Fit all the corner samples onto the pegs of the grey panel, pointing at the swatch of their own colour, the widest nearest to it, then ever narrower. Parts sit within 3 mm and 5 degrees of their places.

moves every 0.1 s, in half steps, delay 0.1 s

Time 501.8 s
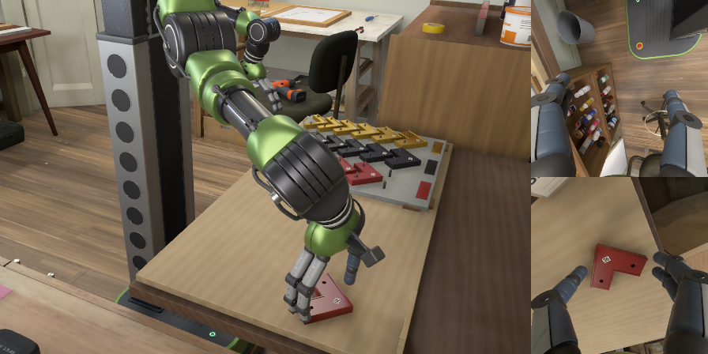C528 R529619380500600500425500434092t500445645i512554647m488554647e475543443 L499624593520596481424527559126t500575645i512426647m488426647e434544642

R499522503
R499518503
R498510501
hold
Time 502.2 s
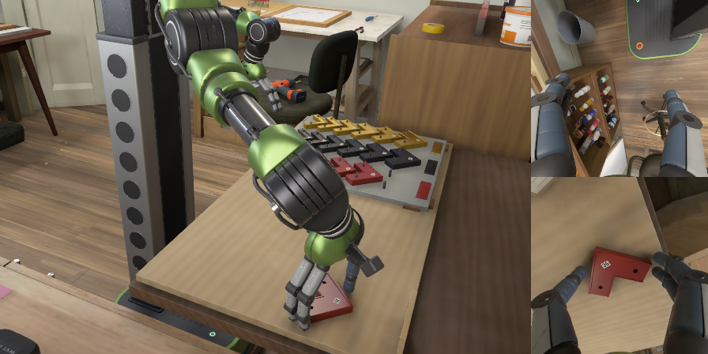C528 R529623380500600500425500434092t500445645i512554647m488554647e476541442 L499624593520596481424527559126t500575645i512426647m488426647e434544642

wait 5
R499496503
hold
hold
hold
R498498504t500505500i500492500m500493500
R498500504i500490500m500490500
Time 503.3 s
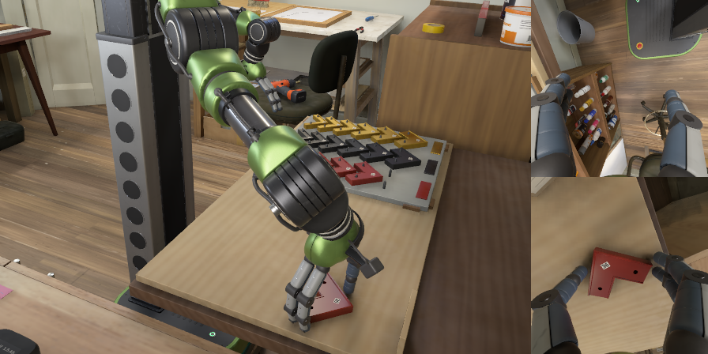C528 R529623380500600499425500434092t500445645i512554647m488554647e476541442 L499624593520596481424527559126t500575645i512426647m488426647e434544642

Rt500505500i500496500
Rt500505500i500496500
Rt500501500i500500499m500500499
Rt500504500i500497500m500497500
Rt500507500i500495500m500494500
hold
Rt500508500i500495500m500492500
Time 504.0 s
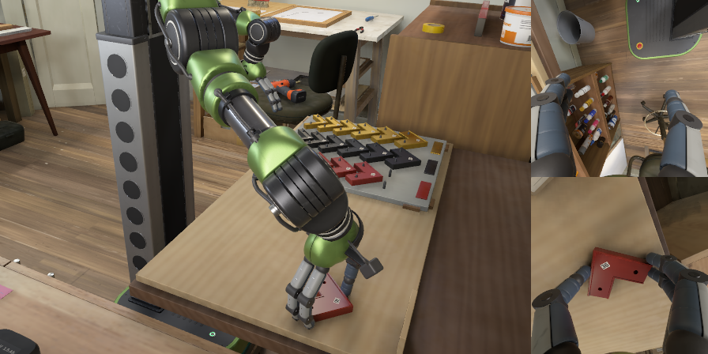C528 R529623381500600500425500434077t500452645i512543647m488547647e476541442 L499624593520596481424527559126t500575645i512426647m488426647e434544642

R498494501m500491500
R499480503
R502462506
R512442526
R524434551
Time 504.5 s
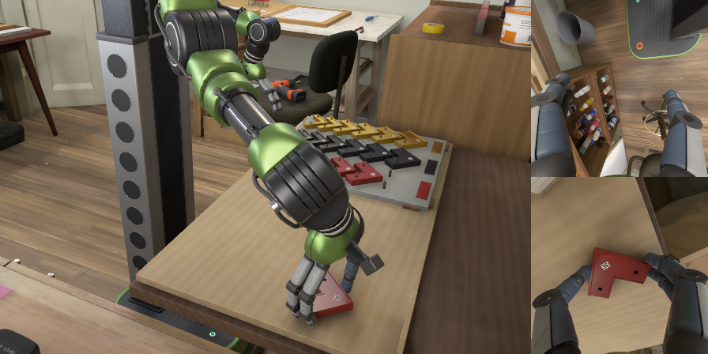C528 R529621381500600499425500434076t500452645i512542647m488547647e476542443 L499624593520596481424527559126t500575645i512426647m488426647e434544642

R541446585
R553468611
R561488627
R566496631
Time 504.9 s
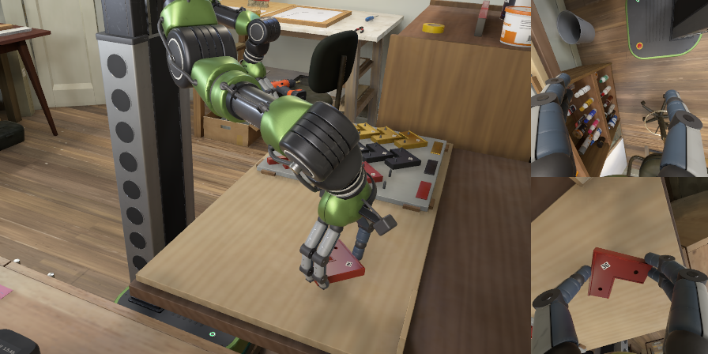C528 R535612392500600499425499434076t500452645i512542647m488547647e475551453 L499624593520596481424527559126t500575645i512426647m488426647e434544642

R567498628
R568498625
R563498626
R561498630
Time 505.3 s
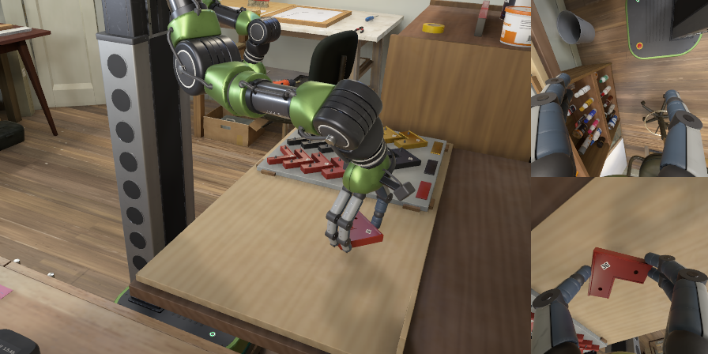C528 R547612413499600499425499434076t500452645i512542647m488547647e476558466 L500625594520596481424527559126t500575645i512426647m488426647e434544642

R560500633
R562500631
R562498631
R561498630
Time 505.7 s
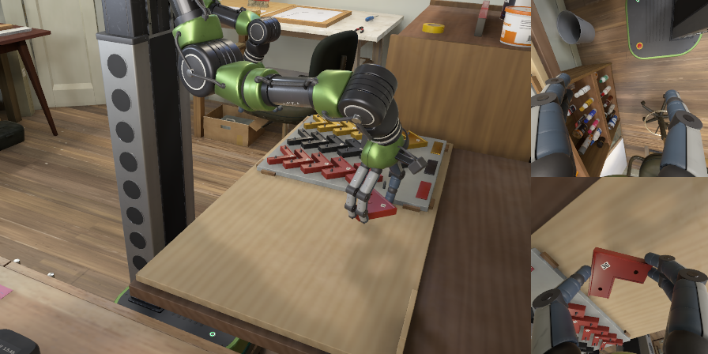C528 R558612435499600499425499434076t500452645i512542647m488547647e477562477 L500625594520596481424527559126t500575645i512426647m488426647e434544642

R559496631
R558496629
R554498620
R549502604
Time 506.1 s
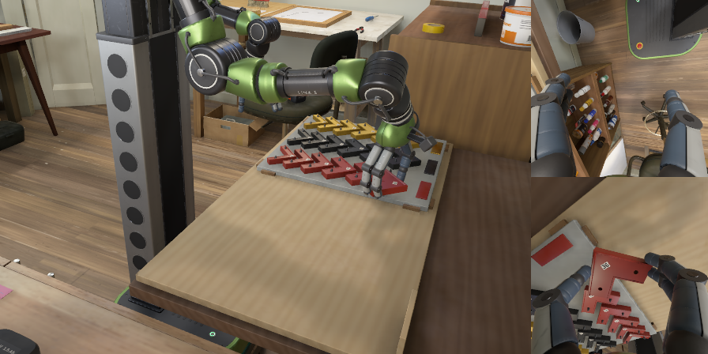C528 R568611457499600499425499434076t500452645i512542647m488547647e479563485 L500625594520596481424527559126t500575645i512426647m488426647e434544642

R538506576
R526510550
R513508527
hold
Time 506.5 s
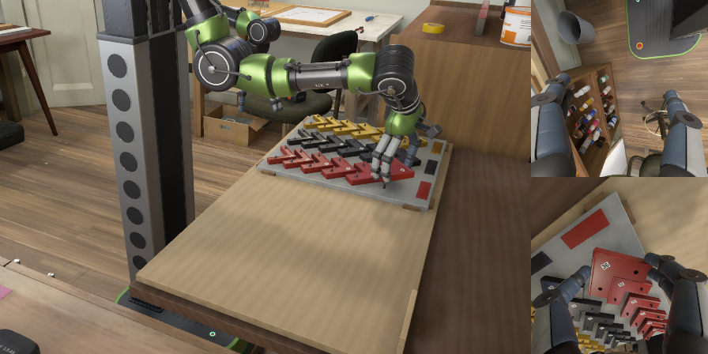C528 R576612472499600499425499434076t500452645i512542647m488547647e482563489 L500625594519596481424527559126t500575645i512426647m488426647e434544642

hold
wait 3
R497498499
R496498498
hold
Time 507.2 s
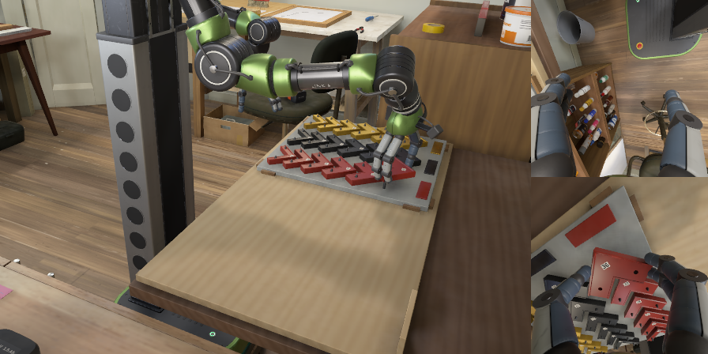C528 R577613473500600499425499434076t500452645i512542647m488547647e482563490 L500625594519596481424527559126t500575645i512426647m488426647e434544642

hold
hold
R498502501500502500500
R498506504
